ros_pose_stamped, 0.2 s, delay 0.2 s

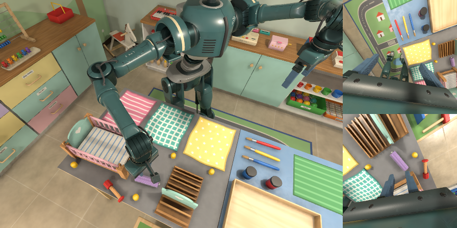R 392 -550 182, -1 -1 -100, 26 -97 1, 30. L 478 45 429, 0 0 -100, 0 -100 0, 110. Base. Camera 620 -605 846, -48 35 -81, 55 84 4
right_pose: {position: {x: 0.3923, y: -0.5497, z: 0.1820}, orientation: {x: 0.991, y: 0.130, z: -0.008, w: 0.004}}
right_gripper: {position: 0.0297}
left_pose: {position: {x: 0.4783, y: 0.0446, z: 0.4292}, orientation: {x: -1.000, y: 0.000, z: 0.000, w: 0.000}}
left_gripper: {position: 0.1100}
base: {forward: 0.0000, left: 0.0000, turn_left: 0.000}

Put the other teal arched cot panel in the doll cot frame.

right_pose: {position: {x: 0.4742, y: -0.5095, z: 0.1675}, orientation: {x: 0.972, y: 0.234, z: -0.008, w: 0.003}}
left_pose: {position: {x: 0.4783, y: 0.0447, z: 0.4291}, orientation: {x: -1.000, y: 0.000, z: 0.000, w: 0.000}}
base: {forward: 0.0001, left: -0.0001, turn_left: 0.000}
